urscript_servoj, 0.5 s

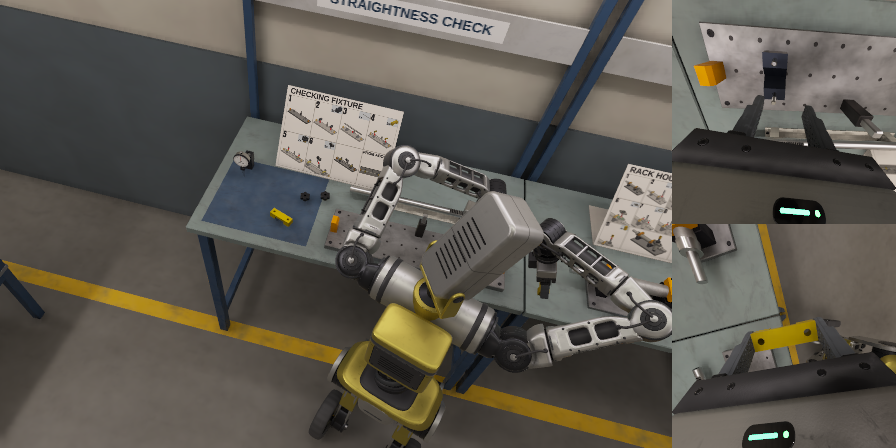R joints 140 50 -113 127 -67 102 -37, 326 -242 214, 9 -32 -94, -96 -27 0, 80. L joints 122 7 -116 87 -56 74 76, 430 -8 137, 1 1 -100, -14 99 1, 54. Torso joints 370. Base. Camera -634 -30 1348, 56 26 -79, 52 -85 8
servoj([2.4422, 0.8704, -1.9658, 2.2084, -1.1707, 1.7865, -0.6541]) # right
rq_move(70) # right
servoj([2.1351, 0.1254, -2.0208, 1.5236, -0.9800, 1.2941, 1.3181]) # left
rq_move(130) # left
set_torso([0.370])
set_base([0.000, 0.000, 0.0000])

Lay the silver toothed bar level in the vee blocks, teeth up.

servoj([2.4428, 0.8701, -1.9654, 2.2084, -1.1698, 1.7872, -0.6537]) # right
rq_move(94) # right
servoj([2.1053, 0.2350, -2.0154, 1.5401, -1.0808, 1.3404, 0.9292]) # left
